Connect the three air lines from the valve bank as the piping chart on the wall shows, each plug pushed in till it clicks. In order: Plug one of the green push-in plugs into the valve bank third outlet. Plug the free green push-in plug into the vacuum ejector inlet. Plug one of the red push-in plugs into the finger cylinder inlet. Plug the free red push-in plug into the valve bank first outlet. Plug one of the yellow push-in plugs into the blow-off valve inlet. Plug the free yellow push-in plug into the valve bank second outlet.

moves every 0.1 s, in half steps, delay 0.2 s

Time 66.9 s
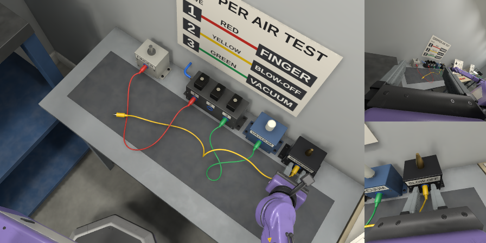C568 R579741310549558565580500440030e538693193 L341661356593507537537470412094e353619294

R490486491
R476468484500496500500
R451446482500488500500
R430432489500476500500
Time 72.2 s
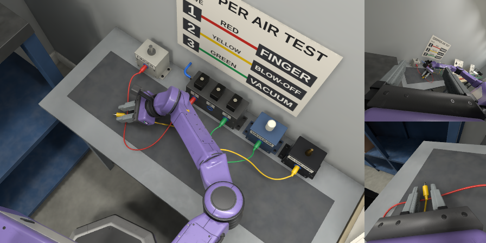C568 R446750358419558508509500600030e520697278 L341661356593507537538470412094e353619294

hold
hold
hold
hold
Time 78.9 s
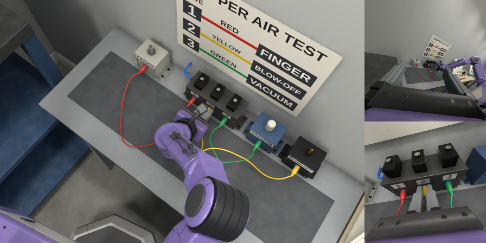C568 R516741358549558566580500440013e511647269 L341661356593507537538470412094e353619294

hold
R497498497498500499517
hold
hold
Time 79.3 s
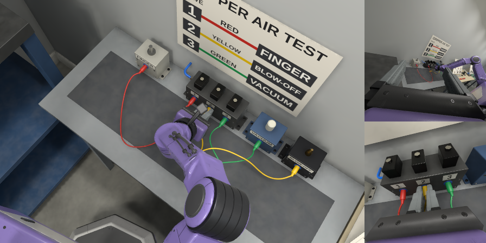C568 R516741358549558565580500440013e511647269 L341661356593507537538470412094e353619294

hold
R497496497
R493486489
R481466475502500501520
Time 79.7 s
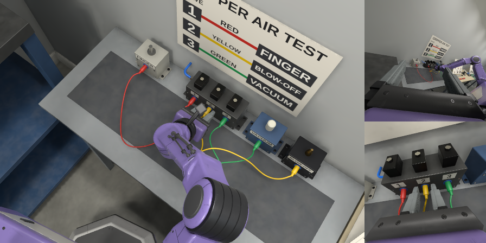C568 R515741357549558565580500440030e510647269 L341661355593507537538470412094e353619294

R468442456e487450456
R455420439
R446406427500500500500
R442402422
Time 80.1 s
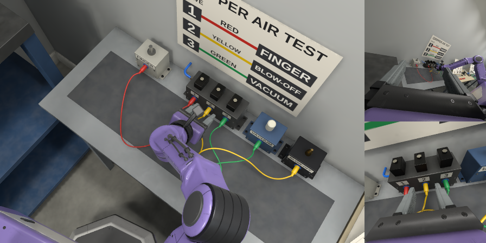C568 R512735353549558565580500440050e510643266 L341661356593507537537470412094e353619294

R442406420
R449420431
R463440446e480462434
R476462465
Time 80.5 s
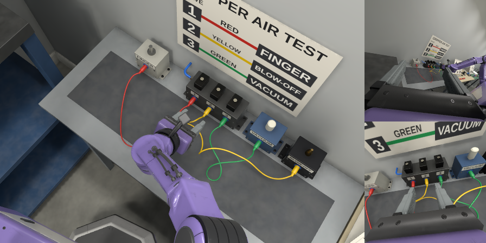C568 R503720341548558566580501440050e507632253 L341661356593507537537470412094e352619294

hold
hold
hold
R500498500
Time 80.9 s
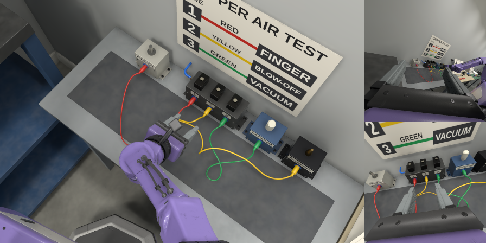C568 R499713335549558566580500440050e504627244 L341661355593507537537470412094e353619294

hold
hold
hold
hold
hold
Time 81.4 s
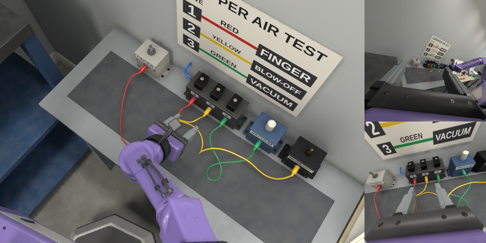C568 R499713335549558565580500440050e504627244 L341661356593507537538470412094e353619294

hold
hold
hold
hold
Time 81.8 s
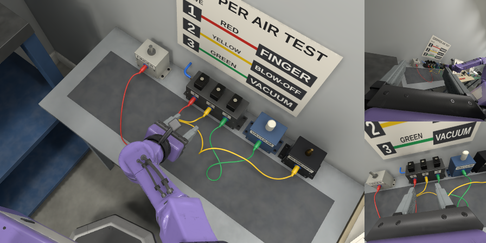C568 R499713335549558565580500440050e504627244 L341661356593507537538470412094e353619294

hold
hold
hold
hold
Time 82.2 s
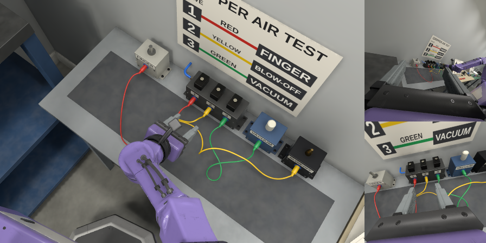C568 R499713335549558565580500440050e504627244 L341661356593507537538470412094e353619294

done
